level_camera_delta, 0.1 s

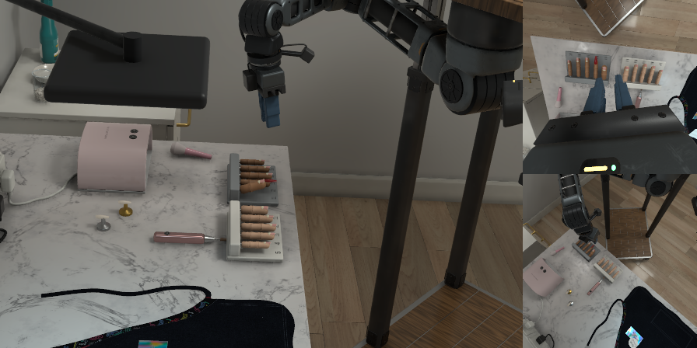R 74 814 1636, 16 99 3, 31 -2 -95, 21. Camera 1036, 3 50 86, 100 -7 0

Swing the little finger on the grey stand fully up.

R486520546501508498500
